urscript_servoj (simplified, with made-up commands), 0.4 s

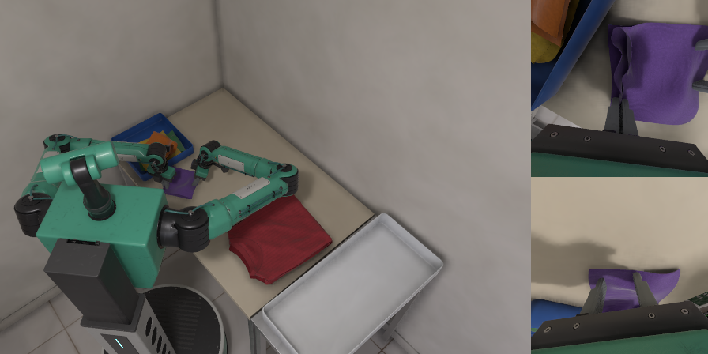R joints 74 44 -95 104 -90 57 141, 538 -116 18, -4 42 -91, -100 -9 0, 44. L joints 73 20 -94 104 -108 85 -110, 488 4 19, 0 0 -100, -26 -96 0, 3. Torso joints 640. Base. Camera -599 -552 1543, 61 7 -79, 11 -99 0
right: servoj([1.2903, 0.7681, -1.6605, 1.8209, -1.5718, 0.9877, 2.4651])
right: rq_move(154)
left: servoj([1.2793, 0.3540, -1.6377, 1.8191, -1.8810, 1.4756, -1.9202])
left: rq_move(249)
set_torso([0.640])
set_base([0.000, 0.000, 0.0000])

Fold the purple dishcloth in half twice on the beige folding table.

right: servoj([1.2879, 0.7662, -1.6614, 1.8167, -1.5688, 0.9881, 2.4629])
left: servoj([1.2861, 0.3410, -1.6489, 1.8147, -1.8872, 1.4941, -1.9087])
left: rq_move(240)
set_base([0.000, 0.000, 0.0003])
